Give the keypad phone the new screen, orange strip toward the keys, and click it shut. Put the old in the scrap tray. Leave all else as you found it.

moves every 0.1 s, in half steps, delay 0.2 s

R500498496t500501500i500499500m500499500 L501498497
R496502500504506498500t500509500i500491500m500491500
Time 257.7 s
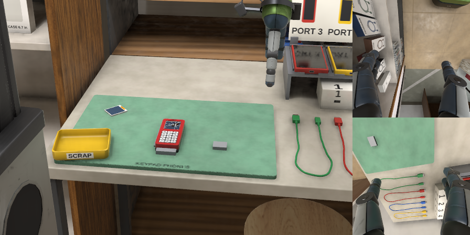C528 R553606501499600500521501598126t500425646i512574647m488574647e530520442 L327606507499600500479500402126t500575645i512426647m488426647e371532450

R487508505508516493500t500512500i500488500m500488500
R478516510513526491500t500511499i500489499m500489499
R472520511517532489500t500510499i500490499m500490499
R467520511517536489500t500511500i500489500m500489500
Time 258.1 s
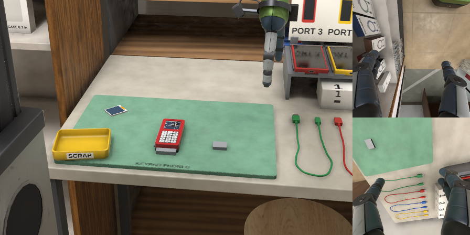C528 R552607502502600502527497596111t500435646i512563647m488563647e529521441 L327606507499600500479499402126t500575645i512426647m488426647e371532450

R464518509517538489500t500512500i500488500m500488500
R462516505516540491500t500512500i500488500m500488500
R462516501515542494500t500504500i500497500m500497500
R460514497512542498500t500516499i500488500m500488500
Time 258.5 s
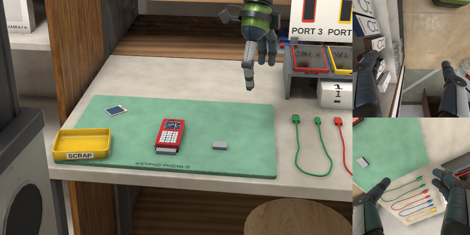C528 R546611505511599511547485587084t500449645i512550647m488550647e525528435 L327606507500600500479499402126t500575645i512426647m488426647e371532450

R458512494512542498500t500503500i500498500m500498500
R456508490511542499500t500515498i500488499m500488499
R454506487510544501500t500497500i500501500m500501500
R450504484509544504500
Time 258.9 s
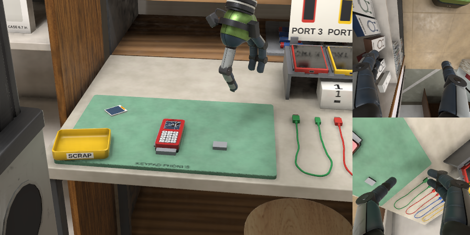C528 R538614505517597514568478570065t500459645i512542647m488542647e520534429 L327606507500600500479499402126t500575645i512426647m488426647e371532450

R451504481506544506500
R449502478505542509500
R447498474503542510500
R445498471502542512500
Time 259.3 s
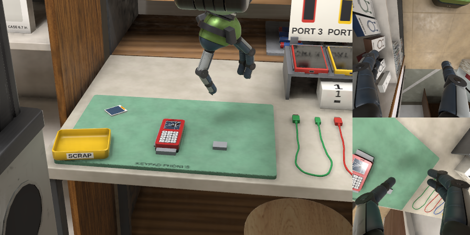C528 R529615503519597514585476548067t500457645i512542647m488542647e516540421 L327606507500600500479499402126t500575645i512426647m488426647e371532450

R444496469501542513500
R441494466499542514500
R439492463497540515500
R438488461496540518500
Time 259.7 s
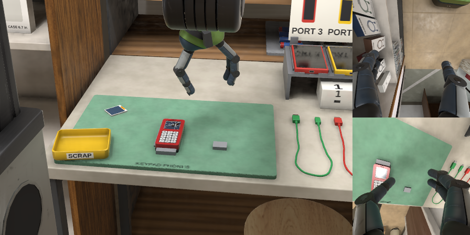C528 R519614498515598510596483523068t500457645i512542647m488542647e513544413 L327606507500600500479499402126t500575645i512426647m488426647e371532450

R436484458494540519500
R441484459493536520500
R450486463493530517500
R465490474496520514500
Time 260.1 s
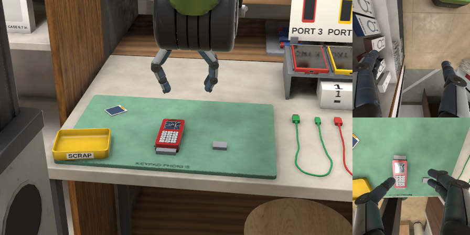C528 R508612492508600505600492501068t500457645i512542647m488542647e510547404 L327606507500600500479499402126t500575645i512426647m488426647e371532450

R482494487498512508500
hold
hold
hold
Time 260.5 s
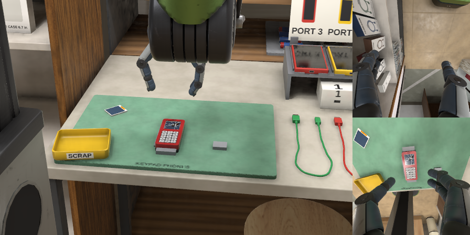C528 R501611487500600501599500487068t500457645i512542647m488542647e509549398 L327606507500600500479500402126t500575645i512426647m488426647e371532450

R503500496
hold
hold
R504498495
hold
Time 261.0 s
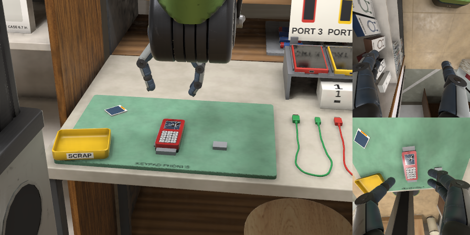C528 R501611487499600500599501486068t500457645i512542647m488542647e509549398 L327606507500600500479499402126t500575645i512426647m488426647e371532450

hold
hold
R501500497
R501510497e501510502 L503506496e499508503
R501526497e501526502 L503524496e499526503
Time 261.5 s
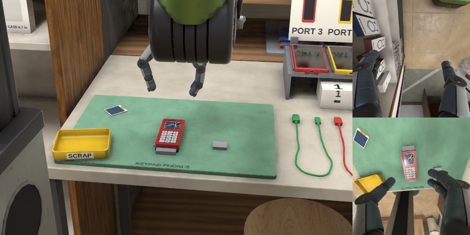C528 R501611487499600500599501486068t500457645i512542647m488542647e509549398 L327606507500600500479499402126t500575645i512426647m488426647e371532450

R503544496e501542502 L503542496e499540503
R501554497e499548503 L502554499e498546505
R501558497e499550503 L502556499e498546505
R501554497e499550503 L502552499e497546504
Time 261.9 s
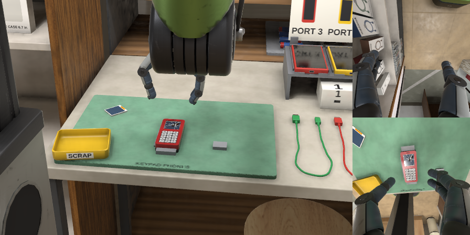C528 R501616487500600500599501486068t500457645i512542647m488542647e509553398 L327611507500600500479499402126t500575645i512426647m488426647e371535450

R502540499e501550502 L501538497e500550500
Re501534502 L501520497e502536499
hold
hold
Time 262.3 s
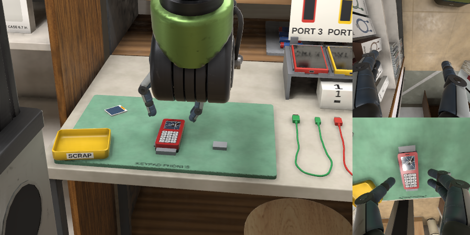C528 R501625487500600501599501486068t500457645i512542647m488542647e509562398 L327621507500600500479499402126t500575645i512426647m488426647e371544450

hold
hold
R501500497
R501504497t500504500i500496500m500496500
R497524495i500497500m500497500
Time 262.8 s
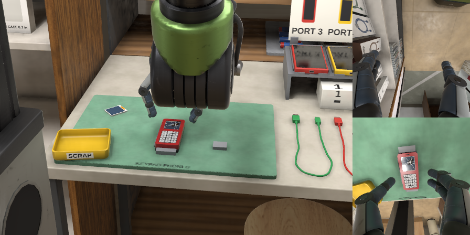C528 R501626487500600501599501486068t500457645i512542647m488542647e509564398 L327621507499600500479500402126t500575645i512426647m488426647e371547450

R495544491t500514498i500490499m500490499
R495554491t500504500i500497500m500497500
R496550493t500498501
R498532496i500502500m500502500
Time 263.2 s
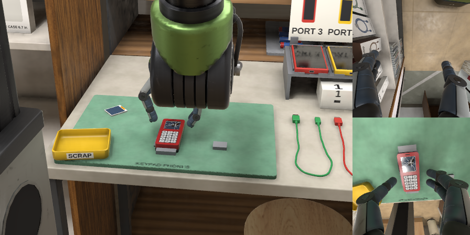C528 R500629486500600500599501486058t500463645i512538646m488538646e509564398 L327621507500600500479500402126t500575645i512426647m488426647e371547450

hold
Rt500499500i500501500m500501500
hold
hold
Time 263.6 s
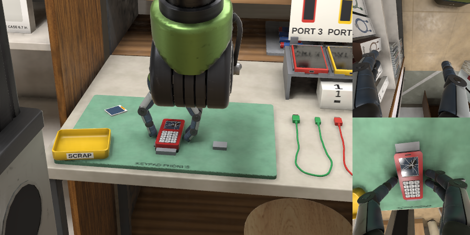C528 R500636486500600500599501486058t500461646i512537646m488537646e509564398 L327621507500600500479500402126t500575645i512426647m488426647e371547450

hold
hold
R500498500
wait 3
Rt500504500i500496500m500496500
Rt500505500i500495500m500495500
Rt500505500i500495500m500495500
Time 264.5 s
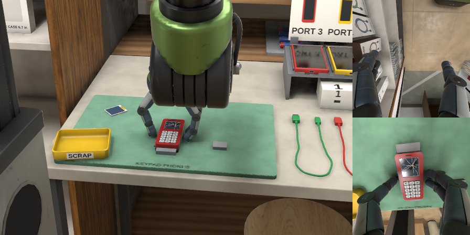C528 R500636486500600500599501486059t500461646i512537646m488537646e509564399 L327621507500600500479499402126t500575645i512426647m488426647e371547450

Rt500505500i500495500m500495500
Rt500505500i500495500m500495500
Rt500505500i500495500m500495500
Rt500501500i500499500m500499500
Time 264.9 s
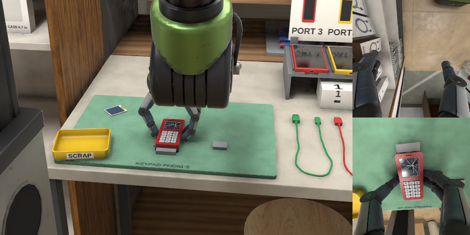C528 R500636486500600501599501486048t500467646i512532647m488532647e509564399 L327621507500600500479500402126t500575645i512426647m488426647e371547450

Rt500513496i500491498m500491498
Rt500526491i500481495m500481495
Rt500533486i500474492m500474492
R502498499i500474491m500474491
Ri500472491m500472491
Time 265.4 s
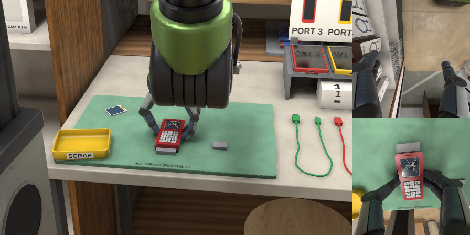C528 R500636486500600500599501486042t500471645i512530647m488530647e509564399 L327621507500600500479499402126t500575645i512426647m488426647e371547450

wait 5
R501492497
R501486497
R501478497
R501474497
R501468497
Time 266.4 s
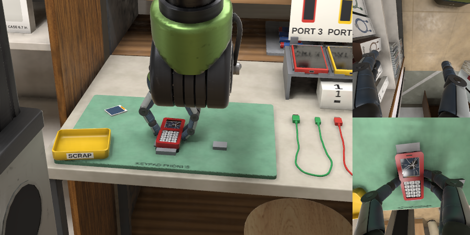C528 R500635486500600501599500486041t500472644i512530646m488530646e509564398 L327621507500600500479499402126t500575645i512426647m488426647e371547450

R502464499
R501472497
hold
hold
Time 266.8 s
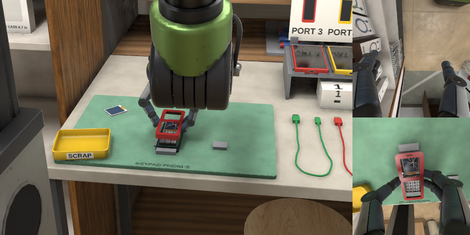C528 R499630486500600501599501486041t500472644i512530646m488530646e509564398 L327621507500600500479499402126t500575645i512426647m488426647e371547450

hold
R530500513
R561500528
R590498544
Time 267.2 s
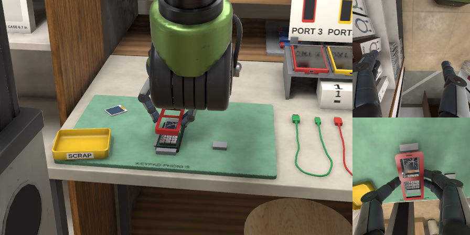C528 R499628486500600501599501486041t500472644i512530646m488530646e509564397 L327621507500600500479499402126t500575645i512426647m488426647e371547450

R599502548500498500500
R596516546
R580534538
R551540522
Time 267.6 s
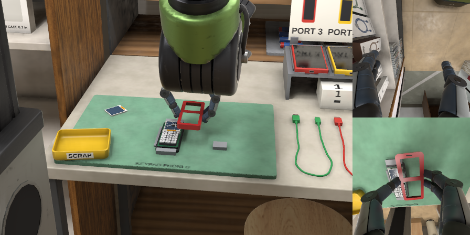C528 R513628493499600500599501486041t500472644i512530646m488530646e513561406 L327621507500600500479500402126t500575645i512426647m488426647e371547450

R523536508
R504524500
hold
hold
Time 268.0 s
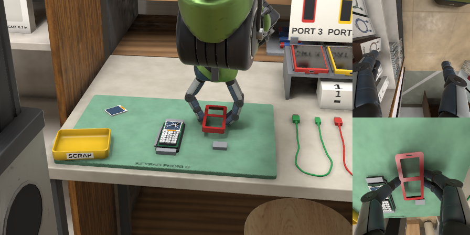C528 R523635498499600500599501487041t500472644i512530646m488530646e518557415 L327621507499600500479499402126t500575645i512426647m488426647e371547450

Rt500530489
hold
Rt500523493i500479494m500479494
Rt500508498i500493499m500492499
Rt500499500i500501500m500501500
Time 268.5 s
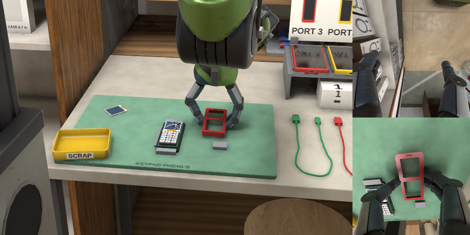C528 R523636498500600500599500487042t500471644i512530646m488530646e518557415 L327621507500600500479500402126t500575645i512426647m488426647e371547450

Rt500498500i500502500m500502500
Rt500498500i500504500m500504500
Rt500497500i500505500m500505500
Rt500491500i500510500m500510500
Ri500510500m500510500
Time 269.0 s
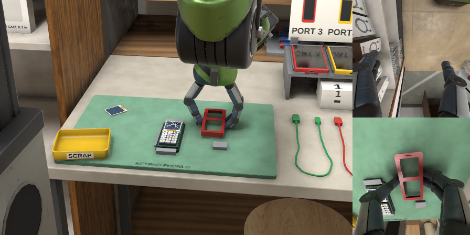C528 R523636498500600500599500487047t500468645i512532646m488532646e518557415 L327621507500600500479500402126t500575645i512426647m488426647e371547450

Ri500509500m500509500
Rt500498501i500507500m500507500
R501498497
R501486497i500503500m500503500
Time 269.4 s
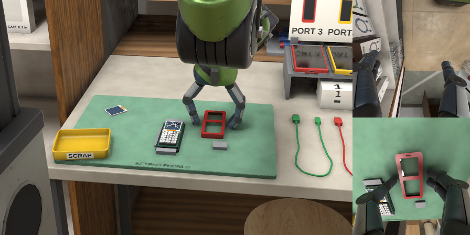C528 R523636498500600500599500487063t500460645i512540646m488540646e518557415 L327621507500600500479500402126t500575645i512426647m488426647e371547450

R497472495i500499500m500499500
R484454491i500496500m500496500
R462446484
R429456479i500497500m500497500
